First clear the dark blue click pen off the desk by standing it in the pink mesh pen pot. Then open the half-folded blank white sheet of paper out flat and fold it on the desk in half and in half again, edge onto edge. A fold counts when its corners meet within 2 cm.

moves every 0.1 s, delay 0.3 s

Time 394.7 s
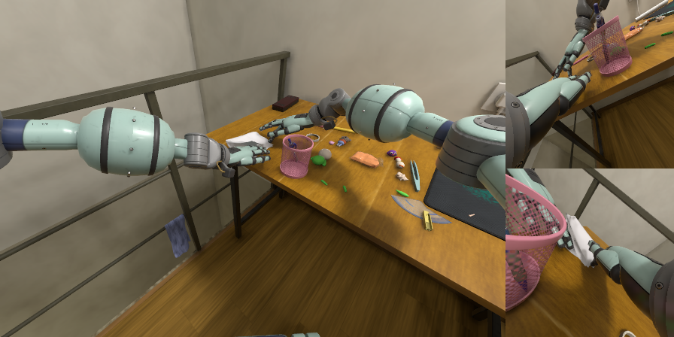C539 R531596402484598509412482544010t555604574i522605624m504653602r482645597e591542312 L501602368522597514442524422030t555396574i527357597m505346602r482355597e408531305

Ri496495502
Ri493495501
Ri493496501 L500500498
Ri493500499
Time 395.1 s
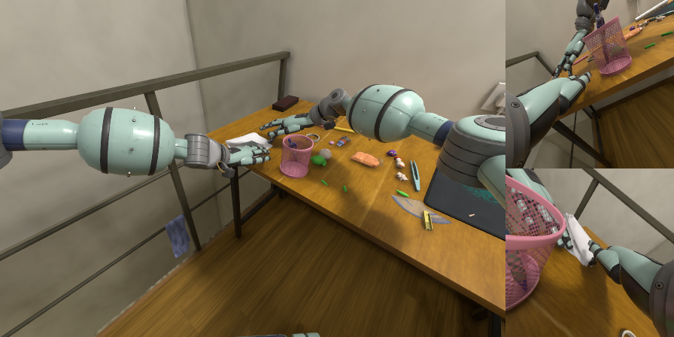C539 R531596402483598509412481545009t555604574i525604625m504653602r482645597e591542312 L501602368522597514442524422030t555396574i527357597m505346602r482355597e408531305

Ri495505498
Ri499508497
Ri504506498 L499500497
Ri508505498 L498499495
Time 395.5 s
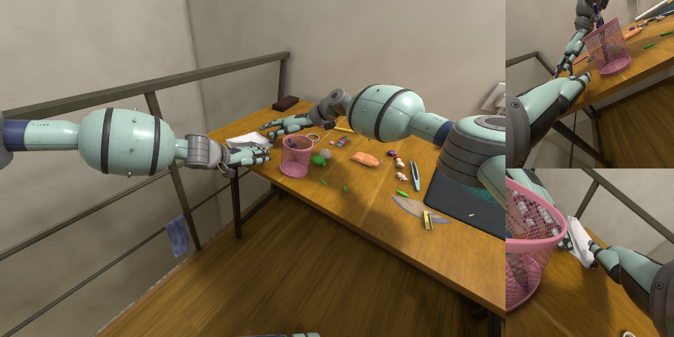C539 R531596402483598508412481544009t555604574i517602625m504653602r482645597e591542312 L501602368522597514442524422030t555396574i527357597m505346602r482355597e408531305

Ri508501500 L496499492
Ri508500500 L494498489
Ri506498501 L493498487
Ri502496501 L493498487
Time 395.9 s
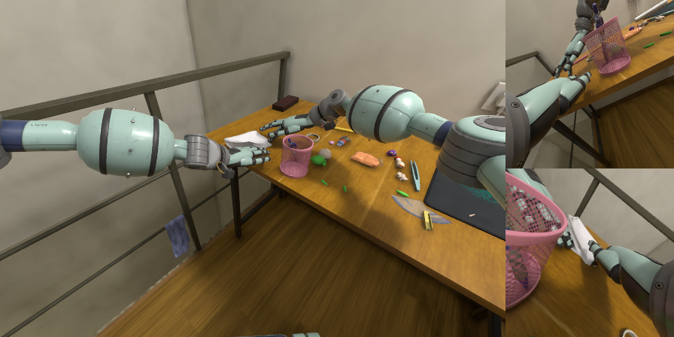C539 R531596402484598508412482544012t555604574i521609623m504653602r482645597e591542312 L500602367522597514442524422030t555396574i527357597m505346602r482355597e407531304

Ri497495502 L492498486
Ri492492503 L492499485
Ri492495502 L491498485
Ri493493502 L492498485
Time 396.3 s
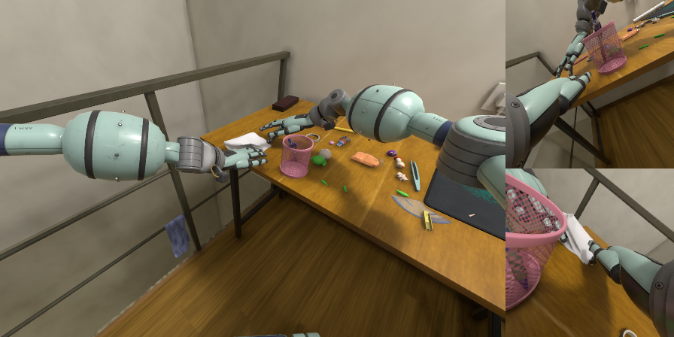C539 R531596402484598508412482544012t555604574i526609623m504653602r482645597e590542312 L497601363522597514442525422030t555396574i527357597m505346602r482355597e402532302

Ri494493502 L492497485
Ri497493502 L491498484e493498495
Ri501495502 L491497483e494497495
Ri506496502 L490497483
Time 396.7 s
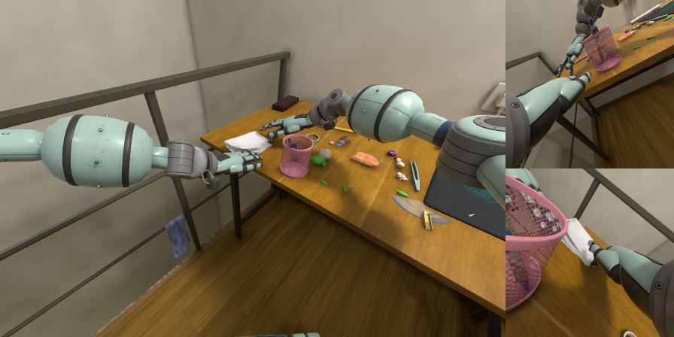C539 R531596402484598508412482544010t555604574i518606624m504653602r482645597e591542312 L494600357522597514442525422030t555396574i527357597m505346602r482355597e397532298

Ri507497501 L490497482
Ri507498501 L489497482
Ri507499500 L488497481
Ri505497501 L487497480
